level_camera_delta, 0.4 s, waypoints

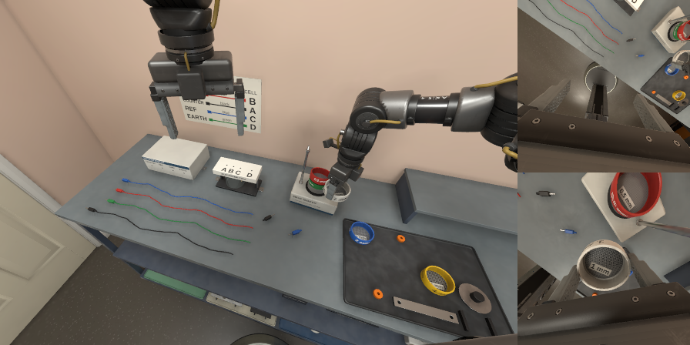R 260 523 436, 0 100 0, 71 0 71, 81. L -94 212 316, 0 100 0, 100 0 9, 110. Base. Camera 741, 0 72 70, 100 0 0

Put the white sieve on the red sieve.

R465502573501495500492 L500500500 B500500500
